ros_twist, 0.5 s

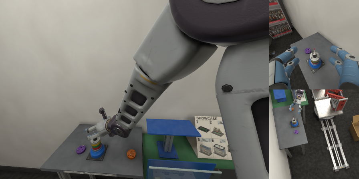R 646 428 1135, 46 70 -55, 83 -56 -1, 90, tips 18 -53 147, 18 53 147, -18 52 147, -18 -52 147. Camera 257 196 1511, 94 6 -34, 6 -100 0

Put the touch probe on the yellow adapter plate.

finished: true
